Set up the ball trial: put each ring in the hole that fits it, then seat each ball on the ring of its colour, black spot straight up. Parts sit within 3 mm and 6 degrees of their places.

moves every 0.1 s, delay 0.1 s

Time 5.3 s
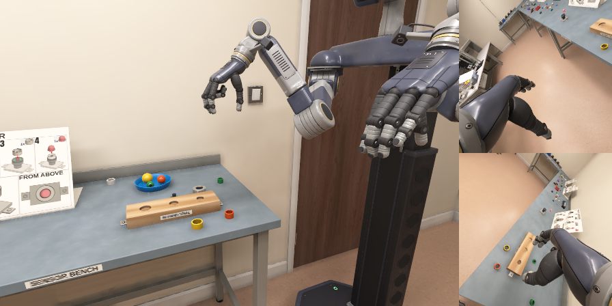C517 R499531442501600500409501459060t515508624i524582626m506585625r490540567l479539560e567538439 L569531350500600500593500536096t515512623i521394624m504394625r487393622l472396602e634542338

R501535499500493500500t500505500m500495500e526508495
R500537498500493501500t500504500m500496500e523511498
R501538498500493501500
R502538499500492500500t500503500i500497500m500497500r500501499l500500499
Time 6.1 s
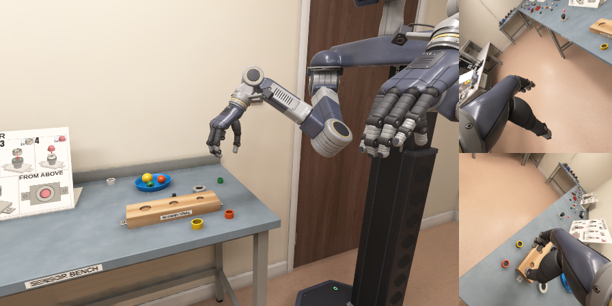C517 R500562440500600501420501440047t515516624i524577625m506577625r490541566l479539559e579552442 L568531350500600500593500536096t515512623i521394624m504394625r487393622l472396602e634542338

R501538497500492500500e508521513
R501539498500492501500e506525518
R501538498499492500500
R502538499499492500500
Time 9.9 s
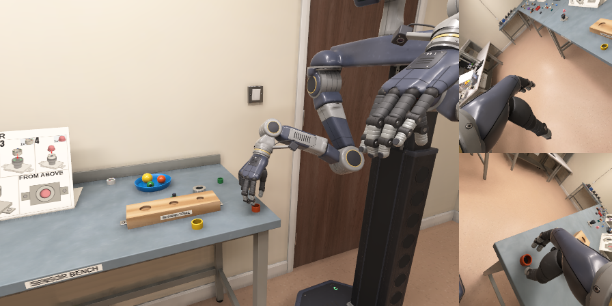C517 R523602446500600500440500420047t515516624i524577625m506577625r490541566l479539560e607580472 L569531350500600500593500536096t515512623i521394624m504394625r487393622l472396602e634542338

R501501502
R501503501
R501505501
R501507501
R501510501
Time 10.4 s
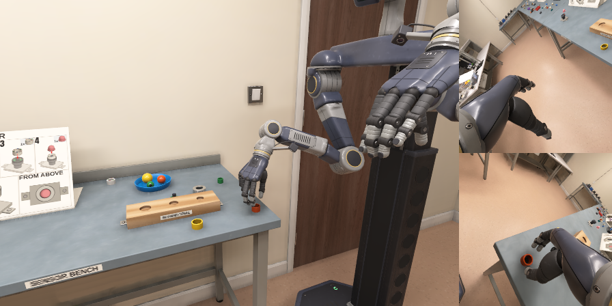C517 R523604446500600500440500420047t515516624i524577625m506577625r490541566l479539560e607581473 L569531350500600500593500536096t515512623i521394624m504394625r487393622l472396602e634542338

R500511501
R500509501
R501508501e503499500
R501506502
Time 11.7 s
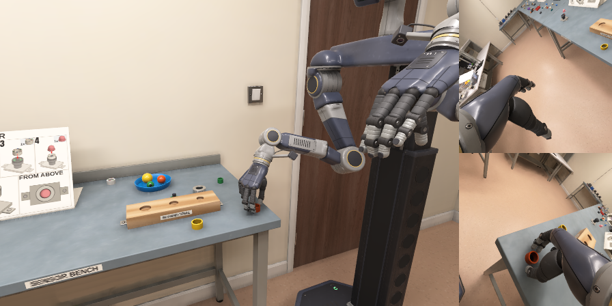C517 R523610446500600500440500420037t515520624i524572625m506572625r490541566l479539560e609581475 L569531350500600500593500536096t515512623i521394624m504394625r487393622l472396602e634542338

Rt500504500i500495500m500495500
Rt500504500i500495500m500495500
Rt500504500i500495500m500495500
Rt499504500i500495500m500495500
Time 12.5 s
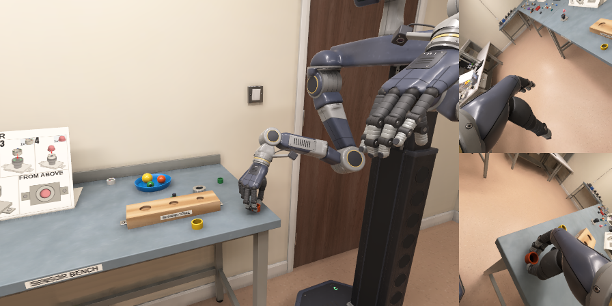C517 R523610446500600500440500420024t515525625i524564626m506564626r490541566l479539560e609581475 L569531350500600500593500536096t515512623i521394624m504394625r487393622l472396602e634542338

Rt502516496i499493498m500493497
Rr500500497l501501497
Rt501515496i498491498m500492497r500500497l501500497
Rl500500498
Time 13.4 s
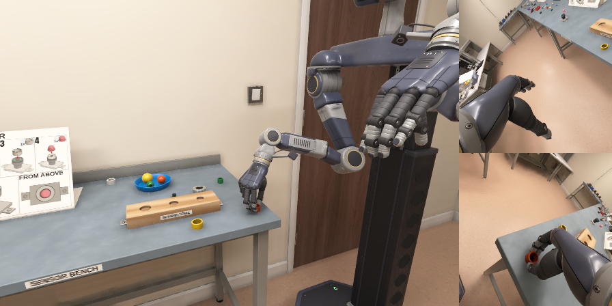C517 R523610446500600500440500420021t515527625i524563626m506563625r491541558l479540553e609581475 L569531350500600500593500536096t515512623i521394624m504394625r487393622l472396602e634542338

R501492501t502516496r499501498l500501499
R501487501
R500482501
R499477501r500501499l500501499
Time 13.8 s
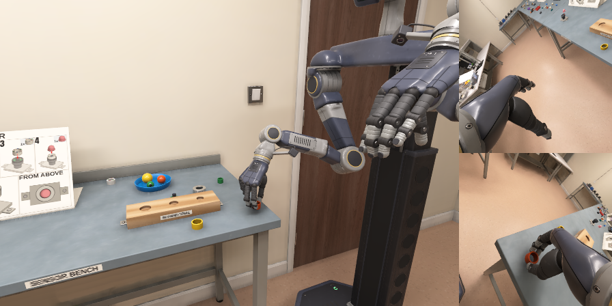C517 R523606446500600500440500420021t515527625i524563626m506563625r490542556l478541552e608581474 L569531350500600500593500536096t515512623i521394624m504394625r487393622l472396602e634542338

R497475501
R494476501
R490479501
R485484500
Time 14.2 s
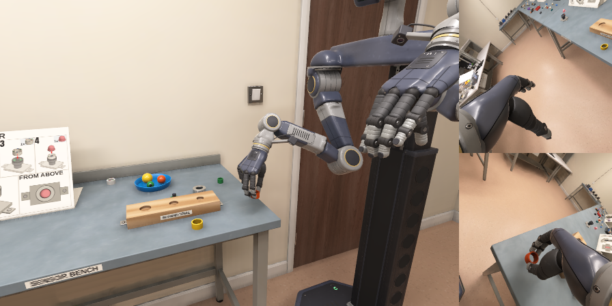C517 R522596446500600500440500420021t515527625i524563626m506563625r490543556l478542551e603579469 L569531350500600500593500536096t515512623i521394624m504394625r487393622l472396602e634542338

R479490500500499499500
R474494499e473487480
R471497499500499501500e473487483
R470498499500499501500
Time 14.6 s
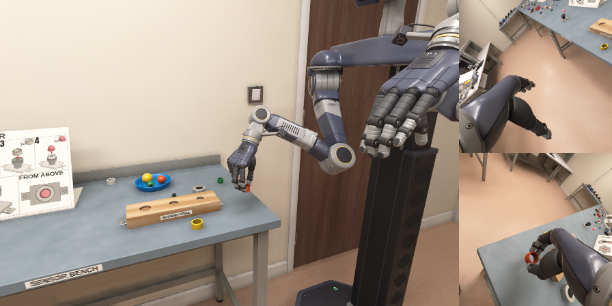C517 R511591446501600500441501419021t515527625i524563626m506563625r490543556l478542551e589573459 L568531350500600500593500536096t515512623i521394624m504394625r487393622l472396602e634542338

R469499499499499500500
R469500499499499500500
R468500500500499501500
R468500500500499501500
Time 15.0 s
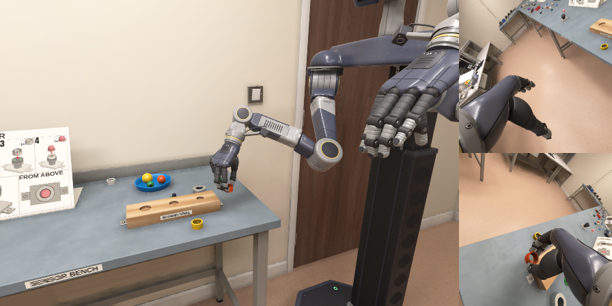C517 R497591445501600500443501418021t515527625i524563626m506563625r490543556l478542551e576568456 L569531350500600500593500536096t515512623i521394624m504394625r487393622l472396602e634542338

R468499500499499501500e472485496
R469500499499499501500e473485497
R470500499500499501500e473486500
R470499500
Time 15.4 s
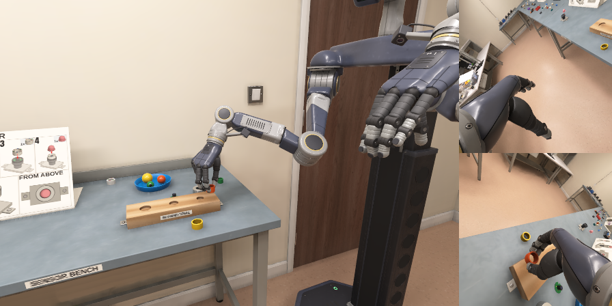C517 R482591445501600500444500417021t515527625i524563626m506563625r490543556l478542551e563562455 L569531350500600500593500536096t515512623i521394624m504394625r487393622l472396602e634542338

R469498499500499501500
R469499499
R469499499499499500500
R469500498499499500500
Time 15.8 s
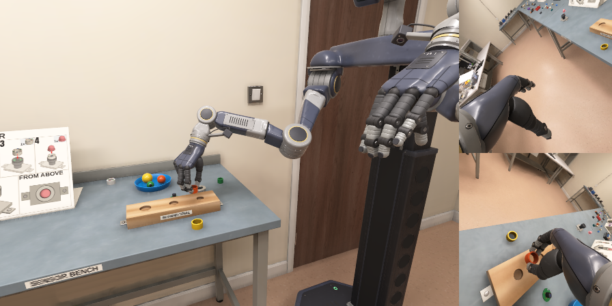C517 R468591444501600501445501416021t515527625i524563626m506563625r490543556l478542551e551555459 L569531350500600500593500536096t515512623i521394624m504394625r487393622l472396602e634542338

R472502499500499501500
R478504500500499501500
R485508500
R493512500
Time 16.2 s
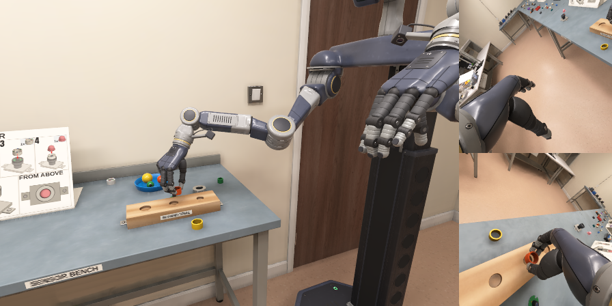C517 R456593444501600501447501415021t515527625i524563626m506563625r490543556l478542551e542550464 L568531350500600500593500536096t515512623i521394624m504394625r487393622l472396602e634542338

R499511501
R501508502
R501505501
hold
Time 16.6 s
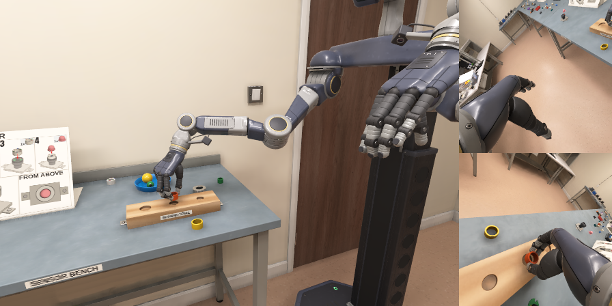C517 R455597444500600501447501415021t515527625i524563626m506563625r490543556l478542551e542551465 L569531350500600500593500536096t515512623i521394624m504394625r487393622l472396602e634542338

hold
hold
R502500501
R502502501
R501503501
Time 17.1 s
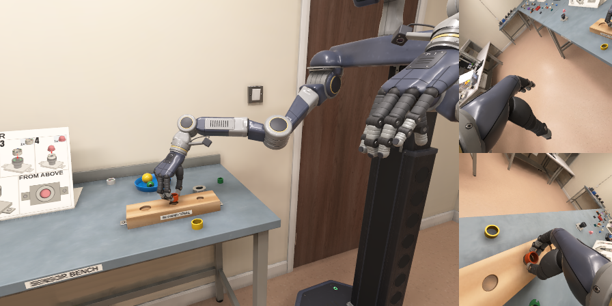C517 R455598444500600500447501415021t515527625i524563626m506563625r490543556l478542551e542552465 L569531350500600500593500536096t515512623i521394624m504394625r487393622l472396602e634542338

R500504501t503516496m500494498
R500503502e498497500
R501502502
hold
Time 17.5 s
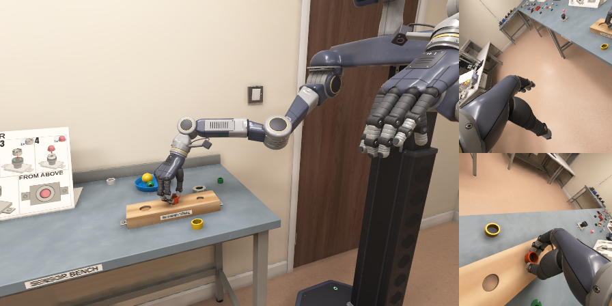C517 R455600444500600500447501415021t516527625i524563626m506563625r490543556l478542551e542551464 L568531350500600500593500536096t515512623i521394624m504394625r487393622l472396602e634542338

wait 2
R500500502
hold
R500501502
R501501501
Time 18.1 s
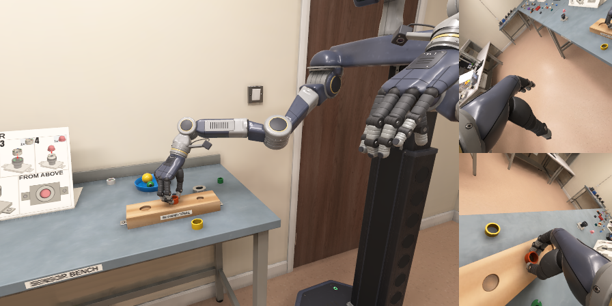C517 R455600444500600500447501415021t516527625i524563626m506563625r490543556l478542551e542551465 L569531350500600500593500536096t515512623i521394624m504394625r487393622l472396602e634542338

R501501501
R502502501
hold
R502503501
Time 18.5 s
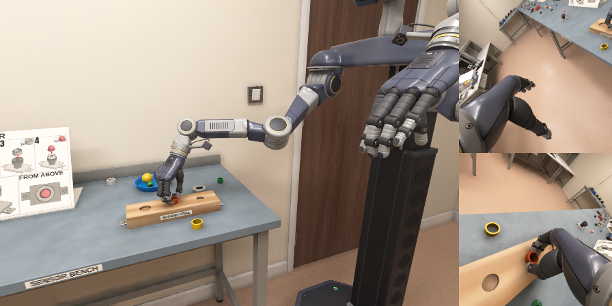C517 R455601444500600500447500415021t516527625i524563626m506563625r490543556l478542551e542552465 L569531350500600500593500536096t515512623i521394624m504394625r487393622l472396602e634542338

R501503501t501516496
hold
hold
hold
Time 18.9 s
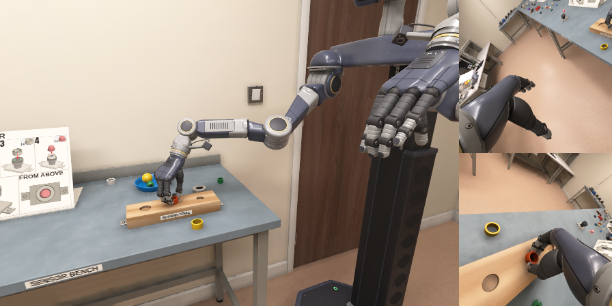C517 R455601444500600500447500415021t516527625i524563626m506563625r490543556l478542551e542552465 L569531350500600500593500536096t515512623i521394624m504394625r487393622l472396602e634542338

R501502502
hold
R501501502
hold
R501500502
hold
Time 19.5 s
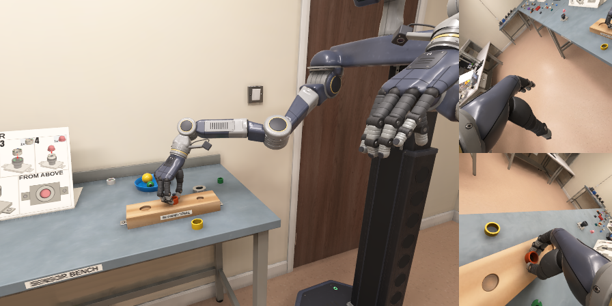C517 R455601444500600500447501415021t516527625i524564626m506563625r490543556l478542551e542551465 L569531350500600500593500536096t515512623i521394624m504394625r487393622l472396602e634542338

R501501501
R501502501
R501502501
R501503501
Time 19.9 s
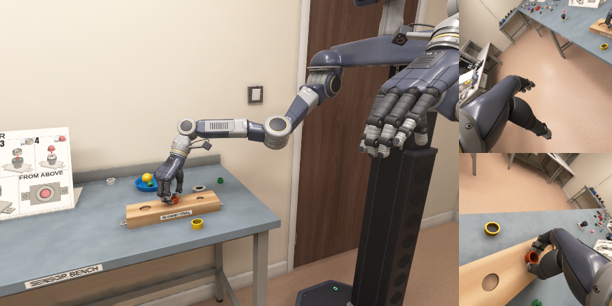C517 R455601444500600500447500415021t516527625i524563626m506563625r490543556l478542551e542552465 L569531350500600500593500536096t515512623i521394624m504394625r487393622l472396602e634542338

hold
hold
R501502501
R501501501
R501500501
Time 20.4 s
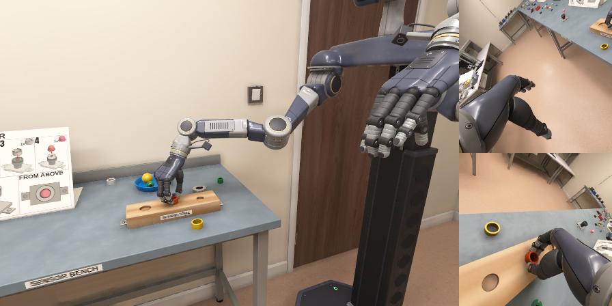C517 R455601444500600500447501415021t516527625i524563626m506563625r490543556l478542551e542551465 L569531350500600500593500536096t515512623i521394624m504394625r487393622l472396602e634542338

R501499501
hold
R501499501
hold
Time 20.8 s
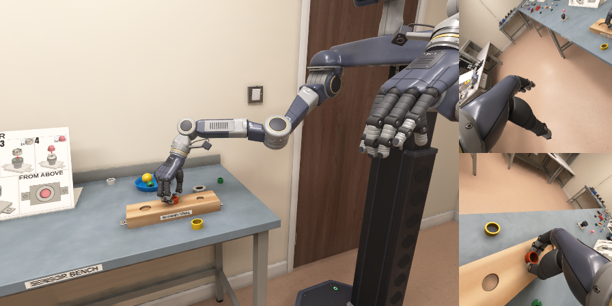C517 R455601444500600501447501415021t516527625i524563626m506563625r490543556l478542551e542551465 L568531350500600500593500536096t515512623i521394624m504394625r487393622l472396602e634542338

hold
R500499500
hold
hold
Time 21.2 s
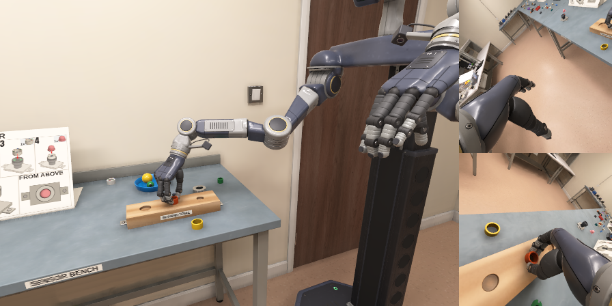C517 R455600444500600501447501415021t516527625i524563626m506563625r490543556l478542551e542551465 L569531350500600500593500536096t515512623i521394624m504394625r487393622l472396602e634542338

hold
R500500501
hold
hold
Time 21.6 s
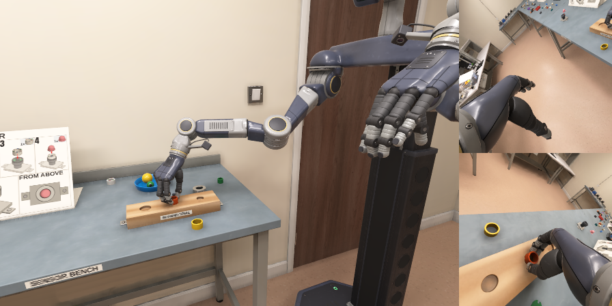C517 R454601444500600501447501415021t516527625i524563626m506563625r490543556l478542551e542551465 L569531350500600500593500536096t515512623i521394624m504394625r487393622l472396602e634542338

R500500501
hold
R500500501
R500501500
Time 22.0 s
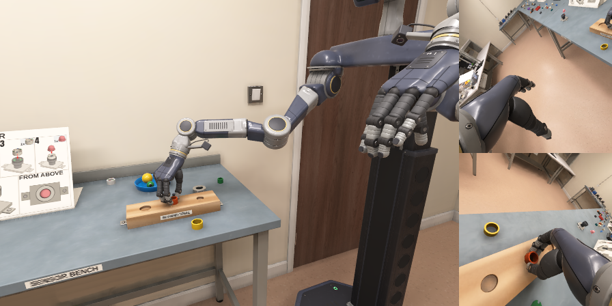C517 R454601444500600501447501415021t516527625i524563626m506563625r490543556l478542551e542551465 L569531350500600500593500536096t515512623i521394624m504394625r487393622l472396602e634542338

hold
hold
hold
R501501501
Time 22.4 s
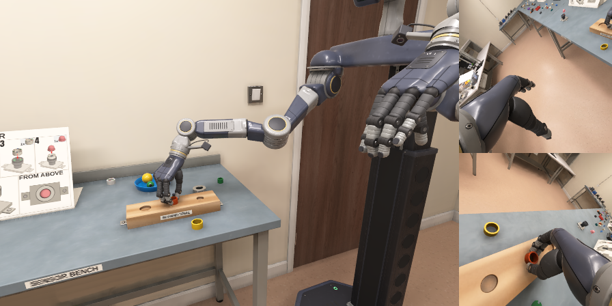C517 R454601444500600501447501415021t516526625i524563625m506562625r490543556l478542551e542551465 L569531350500600500593500536096t515512623i521394624m504394625r487393622l472396602e634542338

hold
R500501501
hold
hold
